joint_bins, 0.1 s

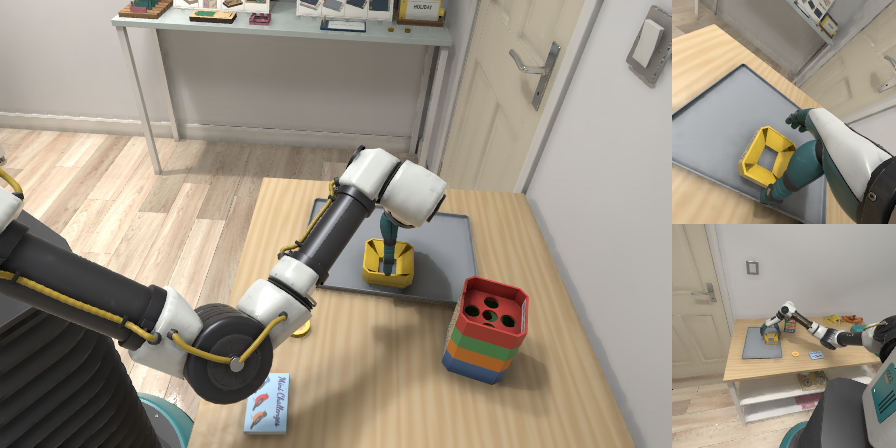R joints 31 39 88 55 -81 -26, 550 -420 68, 0 0 -100, 89 45 0, 96, tips 15 -16 121, 21 109 122, 4 110 124, -13 110 120, -28 108 100. Torso joints 287. Base. Camera -10 -652 632, 64 40 -66, 56 -83 4

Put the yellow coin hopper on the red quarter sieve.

126 126 125 127 131 125 255 128 128 128 128 128 128 128 128 128 128 128 128 128 128 128 128 128 128 128
